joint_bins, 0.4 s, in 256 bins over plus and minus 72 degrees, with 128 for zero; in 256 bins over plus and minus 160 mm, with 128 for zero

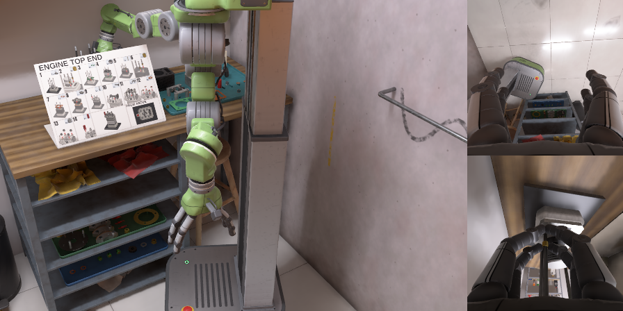R joints 55 45 19 25 59 -110 -151, 498 -614 883, 31 26 -91, -65 76 0, 0, tips 18 -5 146, 18 7 146, -18 12 147, -18 -12 147. L joints 87 -53 81 85 120 148 -125, 96 468 924, 0 0 -100, 93 37 0, 126, tips 18 74 147, 18 -74 147, -18 -74 147, -18 74 147. Torso joints 738. Base. Camera 123 1432 1782, -9 -84 -54, -100 9 2

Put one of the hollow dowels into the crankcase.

128 128 128 128 128 128 128 34 128 117 130 128 140 130 128 138 130 128 118 130 128 128 128 128 128 128 128 255 128 128 128 128 128 128 128 128 128 128 128 128 128 128 128 128
